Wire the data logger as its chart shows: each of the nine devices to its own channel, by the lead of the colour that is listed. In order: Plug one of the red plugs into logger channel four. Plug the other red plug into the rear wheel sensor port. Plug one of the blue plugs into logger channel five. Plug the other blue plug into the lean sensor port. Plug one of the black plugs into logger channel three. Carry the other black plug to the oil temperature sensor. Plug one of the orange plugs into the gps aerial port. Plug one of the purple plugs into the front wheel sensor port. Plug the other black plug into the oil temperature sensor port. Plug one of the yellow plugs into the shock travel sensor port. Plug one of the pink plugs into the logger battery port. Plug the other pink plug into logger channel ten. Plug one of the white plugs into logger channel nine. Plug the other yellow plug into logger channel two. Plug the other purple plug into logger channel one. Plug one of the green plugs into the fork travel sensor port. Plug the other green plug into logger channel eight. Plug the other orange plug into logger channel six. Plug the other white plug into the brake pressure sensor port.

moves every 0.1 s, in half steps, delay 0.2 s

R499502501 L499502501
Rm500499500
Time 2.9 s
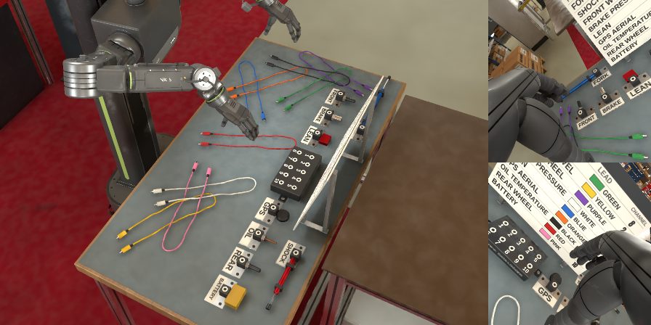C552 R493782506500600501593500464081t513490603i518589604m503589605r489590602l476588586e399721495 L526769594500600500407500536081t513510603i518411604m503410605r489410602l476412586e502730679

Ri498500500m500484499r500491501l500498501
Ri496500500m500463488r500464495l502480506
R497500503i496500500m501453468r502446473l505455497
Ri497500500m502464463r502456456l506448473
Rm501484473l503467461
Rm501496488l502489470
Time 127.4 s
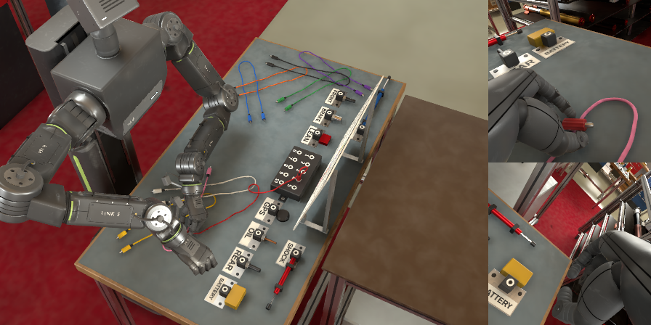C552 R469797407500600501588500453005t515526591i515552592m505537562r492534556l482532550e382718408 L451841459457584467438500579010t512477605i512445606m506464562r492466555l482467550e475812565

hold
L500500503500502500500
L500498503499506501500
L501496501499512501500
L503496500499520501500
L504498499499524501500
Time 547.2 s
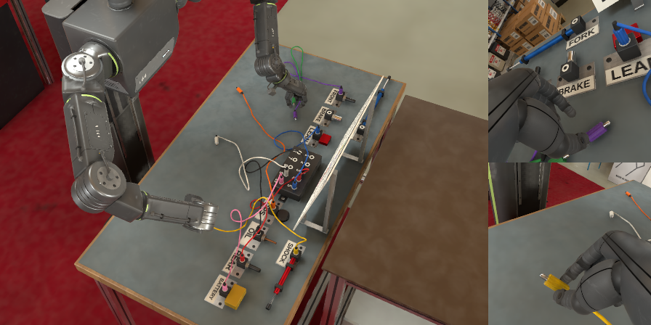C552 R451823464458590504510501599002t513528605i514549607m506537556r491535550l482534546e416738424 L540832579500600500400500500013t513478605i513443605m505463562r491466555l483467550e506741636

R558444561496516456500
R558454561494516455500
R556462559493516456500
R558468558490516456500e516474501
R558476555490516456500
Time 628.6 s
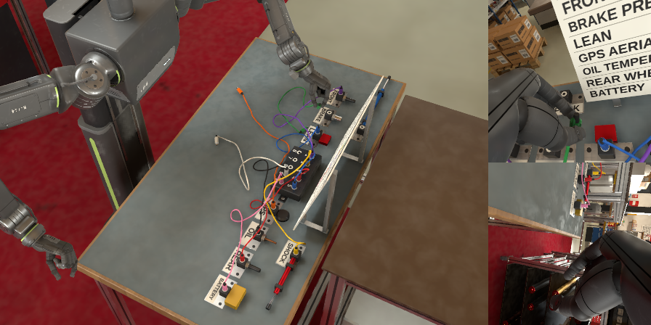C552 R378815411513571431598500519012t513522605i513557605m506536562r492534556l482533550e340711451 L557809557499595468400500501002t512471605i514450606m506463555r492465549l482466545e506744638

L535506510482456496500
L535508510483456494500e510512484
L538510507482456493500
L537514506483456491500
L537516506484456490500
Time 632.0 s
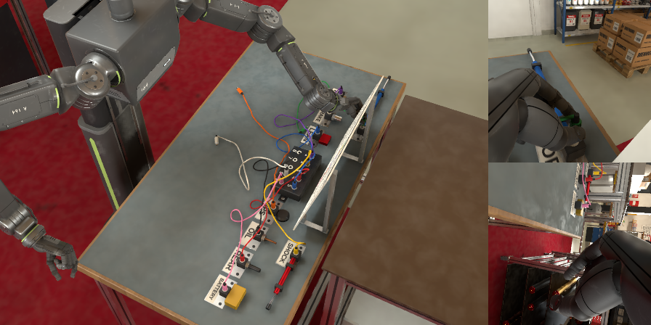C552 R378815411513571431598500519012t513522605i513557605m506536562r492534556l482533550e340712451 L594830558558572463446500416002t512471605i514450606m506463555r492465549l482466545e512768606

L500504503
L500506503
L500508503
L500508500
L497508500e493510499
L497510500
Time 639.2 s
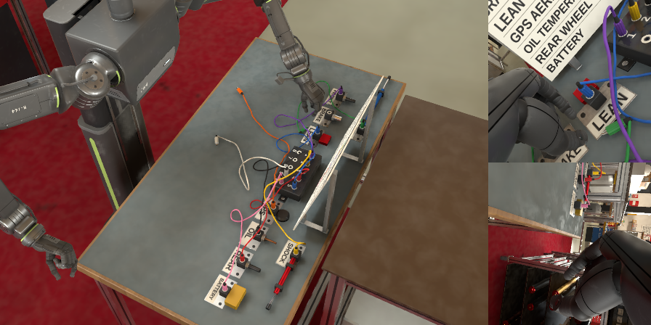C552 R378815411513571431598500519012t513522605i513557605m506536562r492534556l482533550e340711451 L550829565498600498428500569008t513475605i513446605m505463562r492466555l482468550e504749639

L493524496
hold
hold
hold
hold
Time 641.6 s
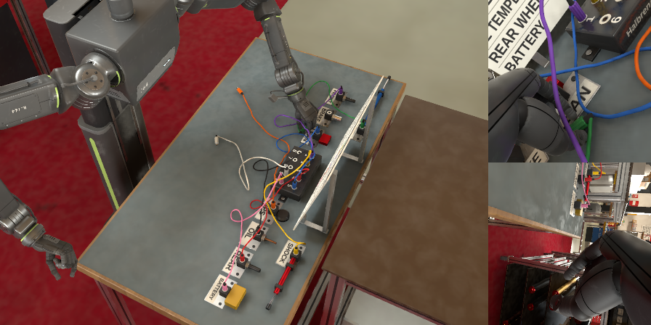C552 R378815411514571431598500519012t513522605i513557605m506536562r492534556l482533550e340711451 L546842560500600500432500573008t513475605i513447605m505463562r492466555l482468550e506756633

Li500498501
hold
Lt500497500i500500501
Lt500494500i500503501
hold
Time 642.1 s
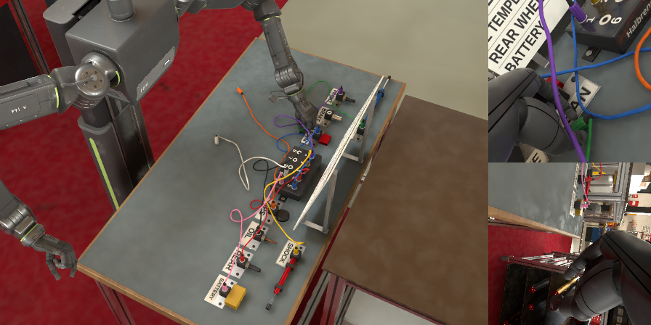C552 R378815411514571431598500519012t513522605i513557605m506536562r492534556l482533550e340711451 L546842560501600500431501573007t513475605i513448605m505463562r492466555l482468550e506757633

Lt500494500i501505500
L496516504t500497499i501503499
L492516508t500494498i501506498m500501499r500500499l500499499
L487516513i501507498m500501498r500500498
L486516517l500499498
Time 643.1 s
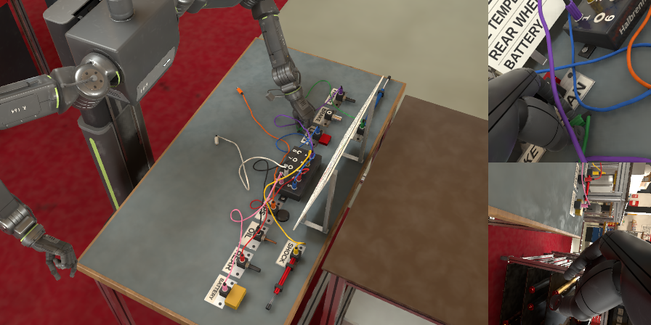C552 R378815411513571431598500519012t513522605i513557605m506536562r492534556l482533550e340711451 L544842562500600500432500573001t512470604i513449606m505463559r492466553l482467548e504756635

hold
Lt500495499i501508498m500500499l500500499
L497512506506498494500t501494499i502509498m500500498r499499499
L497512506511498489500r499499498
L494512506517500483500t501494498m500500498l500500499
L494512506521500479500
L494514506525500475500r500500499
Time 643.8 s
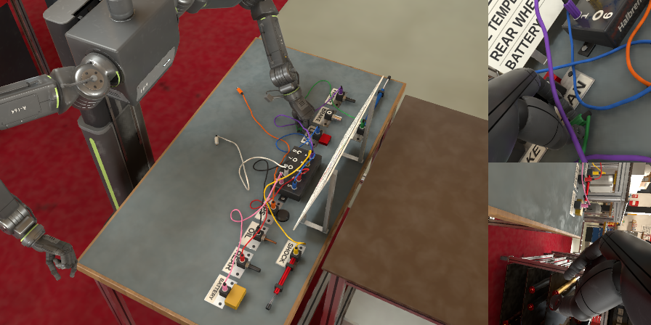C552 R378815411514571431598500519012t513522605i513557605m506536562r492534556l482533550e340711451 L544842562506600505431501573001t513469605i514449606m505463557r491465551l482466547e504757635

L496514504527500470500
L496514504528500469500
L497514506528500469500e506522475
L499516504530500470500
L499516504530500470500
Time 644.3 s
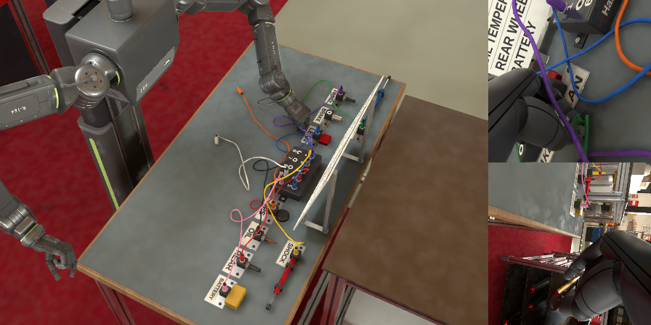C552 R378815411514571431598500519012t513522605i513557605m506536562r492534556l482533550e340711451 L543842563527593524432501573001t513470604i514449606m505463557r491465551l482466546e503762632

L497514500528500472500
L496514501527500473500
L497514503523500477500
L497514503518500479500
hold
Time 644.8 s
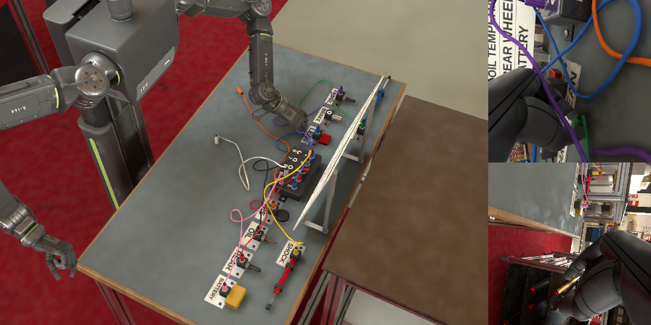C552 R378815411514571431598500519012t513522605i513557605m506536562r492534556l482533550e340711451 L544842563545579541432501573001t512470604i514450606m505463557r491465550l482466546e504767626

hold
hold
hold
L500512506
L500514506501500501500t501494499i501507498
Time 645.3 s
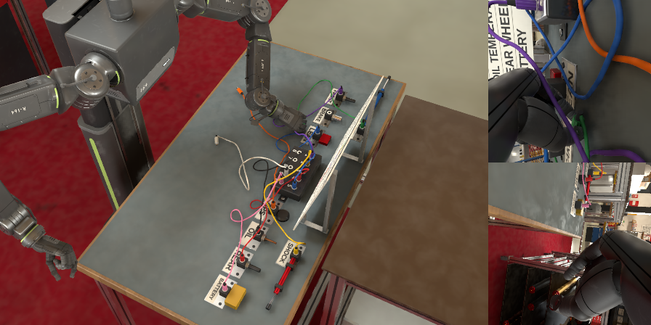C552 R378815411514571431598500519012t513522605i513557605m506536562r492534556l482533550e340712451 L543842563550574544432502573001t512470604i513450606m505463557r491465550l482466546e504769624

L499516504m500500501
L501518504t501495499r500500501
Li501506498
Lm500500501l501500501
Lr500500501
hold
Lm500500501
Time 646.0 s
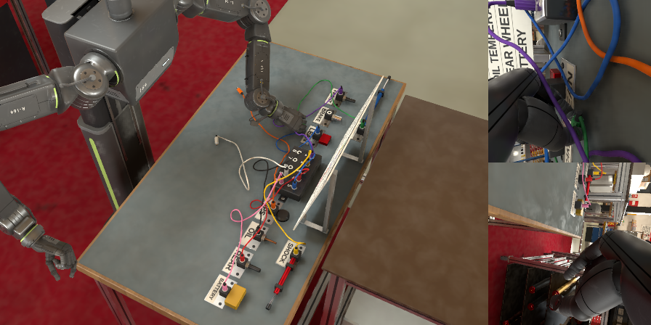C552 R378815411514571431598500519012t513522605i513557605m506536562r492534556l482533550e340712451 L543842563550574544432502573002t511471605i513450606m505463558r491465552l482466547e504770624

L500514506t502493498i501508498
L501506507t502491498i501509498m500500499r500500499l500500499
L503492508i502510497m500500498r500500498
L504472510m500500497l500500498
L504446507r500499498
L500424503t501493498i501508498l500499499
L496410496499500501500e511454523
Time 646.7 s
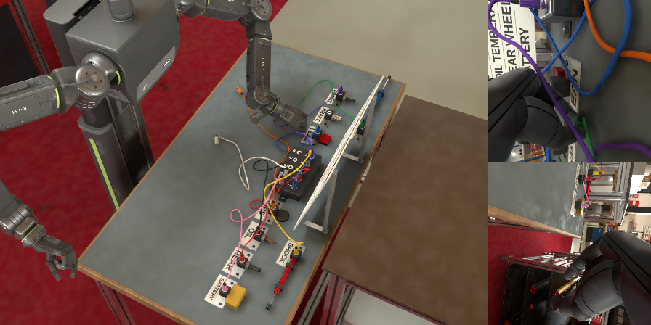C552 R378815411514571431598500519012t513522605i513557605m506536562r492534556l482533550e340712451 L544838564549575545432501573001t512470605i514451606m505463556r492465550l482466545e504767627

L490404487493498507500m500500501r500500501l500500501
L486404480487498516500t501492497i501509497
L490414473479498524500t501491497
L494428469473496530500t502490497i502510497m500500499r500500499l500500499
L494444466469490531500
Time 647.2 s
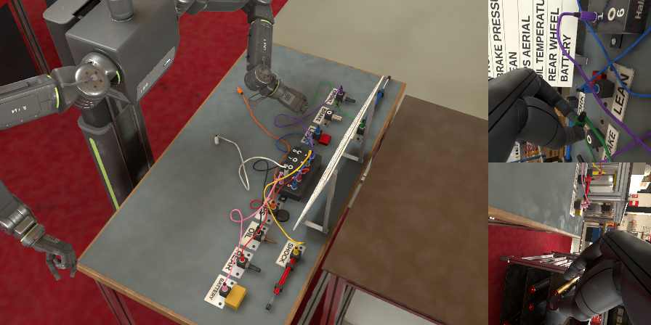C552 R378815411514571431598500519012t513522605i513557605m506536562r492534556l482533550e340711451 L542817560543581540431501573001t512471605i513451606m505463557r492465551l482466546e506757632

L493460465469488531500i501509497
L494472466467484530500t501493498i500507498
L497478469469482528500
L499484470467480527500m500500501r500500501l501500501e504488499
L497490472466480525500
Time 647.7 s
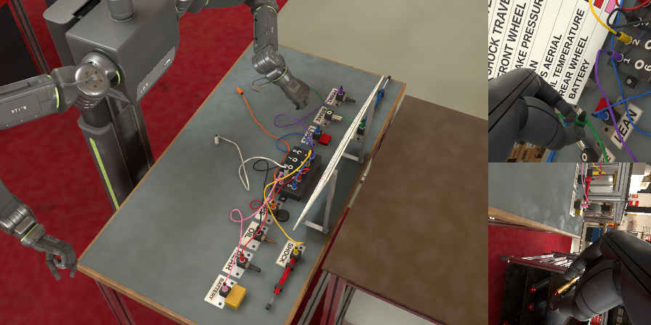C552 R378815411513571431598500519012t513522605i513557605m506536562r492534556l482533550e340711451 L540807553522595524425501567001t512470605i513451606m505463556r492465549l482466545e507753633

L496494470467480524500
L494496469466478523500
L493498470466478523500
L492500472466476520500
L493502473466476517500
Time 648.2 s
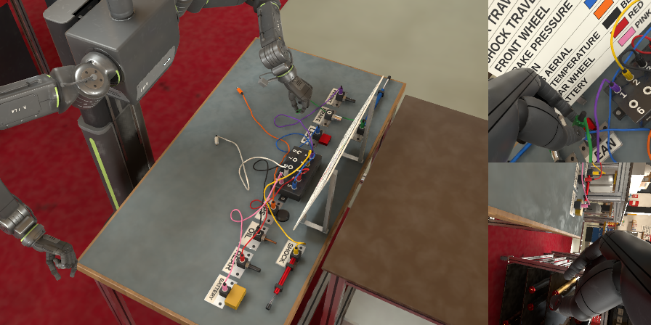C552 R378815411513571431598500519012t513522605i513557605m506536562r492534556l482533550e340711451 L539804545500600499415501552001t512470605i513451606m505463557r492465550l482466546e508752632

L493504473466476517500
L493506473465474515500
L492508472463474514500
L492510472465472513500
L489510472465472510500e494522497
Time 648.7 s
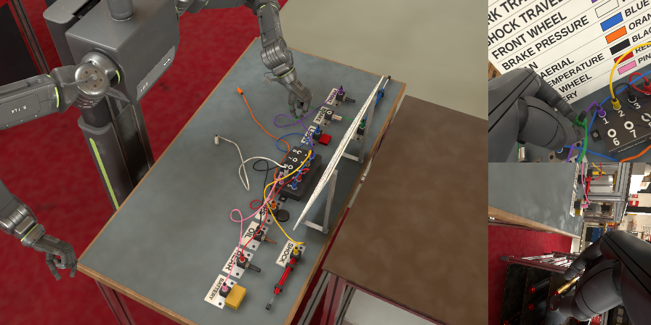C552 R378815411513571431598500519012t513522605i513557605m506536562r492534556l482533550e340711451 L537803537490595472406500535001t512470605i513451606m505463557r492465550l482466546e506755633

L489512472466472508500
L490514470466470506500
L490518470466470506500
L492522469467468504500
L490524467470466501500
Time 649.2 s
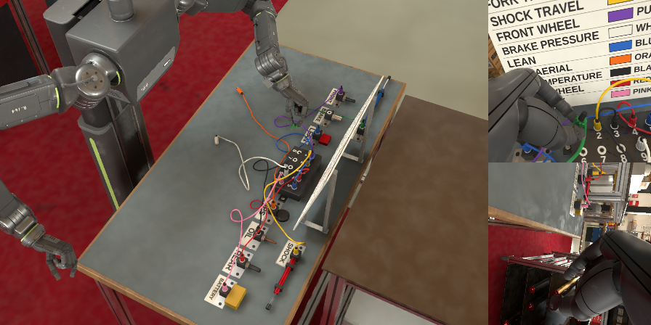C552 R378815411513571431598500519012t513522605i513557605m506536562r492534556l482533550e340711451 L535804530493584447401500513001t512470605i513451606m505463557r492465550l482466546e504762631

L489526466472464500500
L489530466475462497500
L490534465477460497500
L490538465483456497500
L489544466490454499500t501492498i501508497e472568426
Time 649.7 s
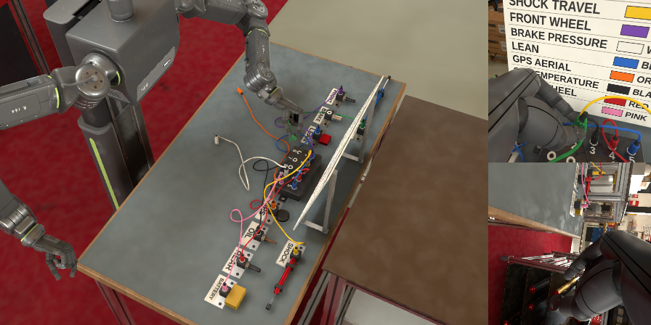C552 R378815411513571431598500519012t513522605i513557605m506536562r492534556l482533550e340711451 L533808522510571431401500486001t512470605i513451606m505463557r492465550l482466546e500776624

L490554467496454499500t502491498i502509497
L492564469499456499500m500500499r500500499l500500499e455568415
L489574477501462499500e438572426
L487578487501470499500i501509497e427566443
L489566500m500500499r500500499e436548467
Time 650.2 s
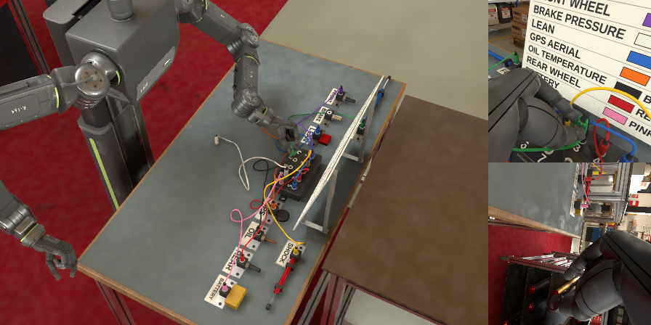C552 R378815411513571431598500519012t513522605i513557605m506536562r492534556l482533550e340711451 L532818515533568434411500455000t512470605i514451606m505463556r492465550l482466545e491791607

L492544506
L496526507
L499514504500498500500t501493498i501507498
Lm500500501r500500501
Ll500500501
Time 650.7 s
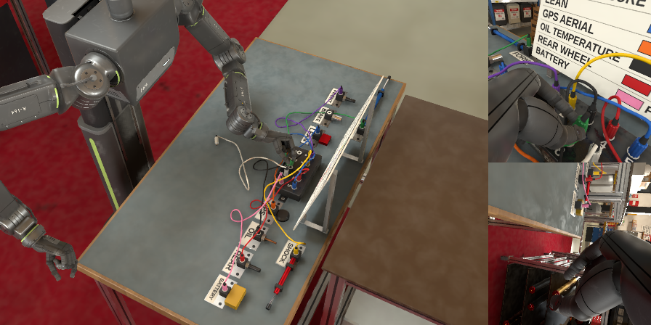C552 R378815411514571431598500519012t513522605i513557605m506536562r492534556l482533550e340712451 L531828515538568437414500449000t512470605i513451606m506463555r492465549l482466545e483797604

hold
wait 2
L500500503
L500498503
L500498503
hold
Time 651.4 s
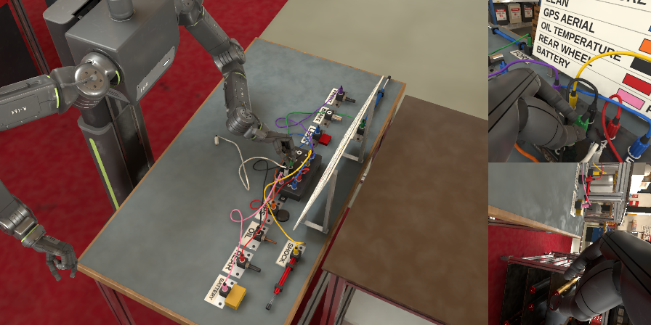C552 R378815411513571431598500519012t513522605i513557605m506536562r492534556l482533550e340712451 L531828515538568438415500448001t512470605i513451606m506463556r492465550l482466546e482797604

hold
L499504504489492494500e472514500
L496508507477486491500e448526498
L493510510470480487500e431532496
L494512511469478486500e426530491
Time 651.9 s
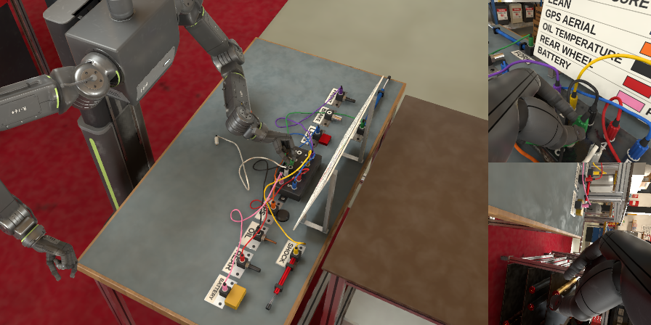C552 R378815411513571431598500519012t513522605i513557605m506536562r492534556l482533550e340712451 L531828515542564435416499445001t512470605i513451606m506463556r492465550l482466546e479799603

L494512511469476486500e425528484
L493512510470478487500e429524480
L493510507477484491500t501492498i501508498m500500501
Lt501491497i501509497
Lt501492498i501508498m499500500
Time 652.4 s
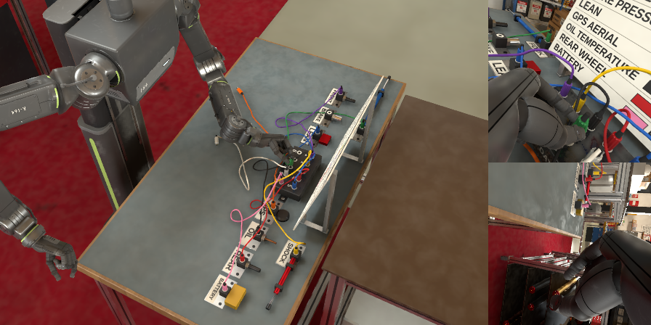C552 R378815411514571431598500519012t513522605i513557605m506536562r492534556l482533550e340712451 L530829517557545431426493434000t512470605i513451606m506463556r492465550l482466546e464805601

hold
L501502501i501507498
Lm501500500
Li501508498
L500504500
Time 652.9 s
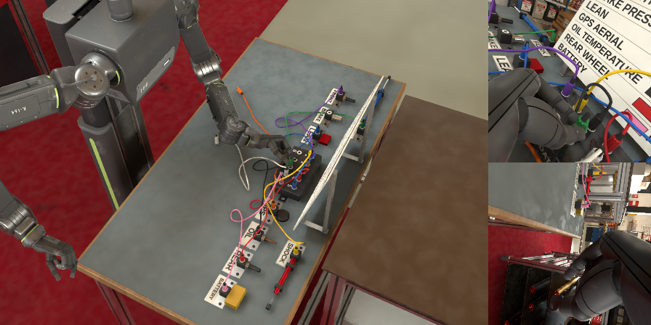C552 R378815411514571431598500519012t513522605i513557605m506536562r492534556l482533550e340712451 L530829517558543431426492433000t512470605i513451606m505463556r492465550l482466546e463805601

L500508500e487504493
L500512500
L500514503e479506490
L500510503
hold
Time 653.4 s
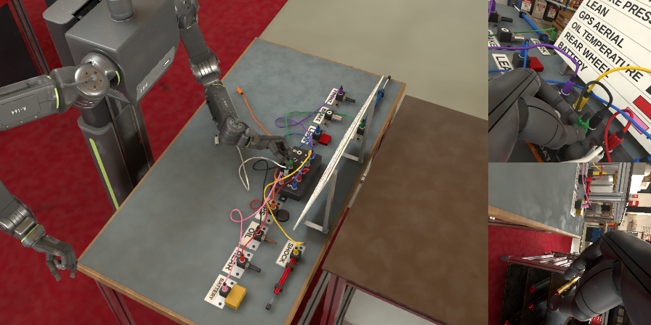C552 R378815411514571431598500519012t513522605i513557605m506536562r492534556l482533550e340712451 L530830516558543431426492433000t512470605i513451607m506463556r492465550l482466546e462806600

L499506501
hold
hold
Lt501489497i502511496r500500501
L500506503t502484495i503516494r499500500
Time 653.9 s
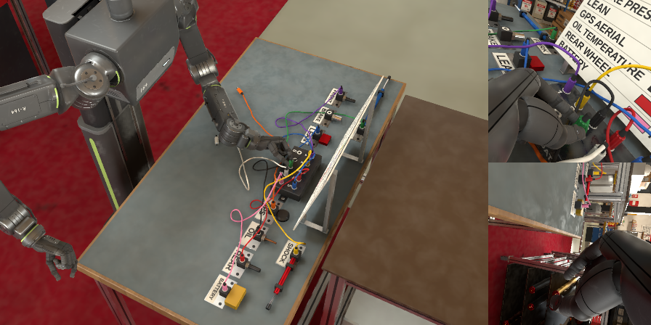C552 R378815411514571431598500519012t513522605i513557605m506536562r492534556l482533550e340712451 L530831516558543431426492433000t512470605i513451607m506463556r492465550l482466546e460806599

L500512503t503479492i504520491m500500498r500500499l500499499
L500516503r500500498l500499498
L501518501m500500498
L501516501t500488496i501508497m500499498r500499498
L501516501t499492498i501504499m499500500r500499500
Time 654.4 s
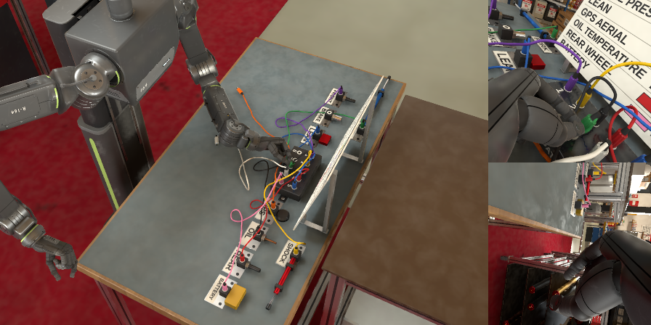C552 R378815411514571431598500519012t513522605i513557605m506536562r492534556l482533550e340712451 L529832517558543431426492433000t515466604i514458604m506463555r492465549l482465544e459806599

L501514501m500500502r500500501l501501501
Lt498492497i501505498r500501502l501501502
L503510500i501506498m500500502
Lt497491497
Lm500500501r500500501l500500501
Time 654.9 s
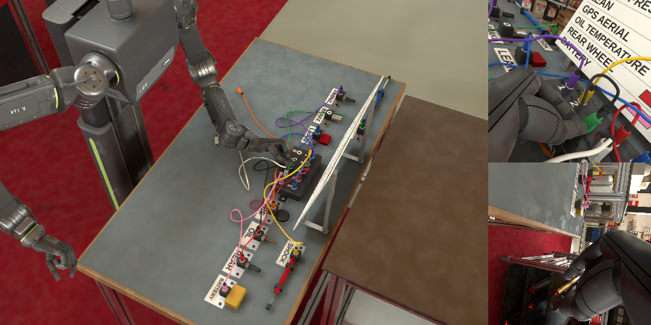C552 R378815411514571431598500519012t513522605i513557605m506536562r492534556l482533550e340712451 L529834517558542431426492433000t516467605i515458605m506463556r492465550l482466545e459806599

hold
hold
hold
hold
hold
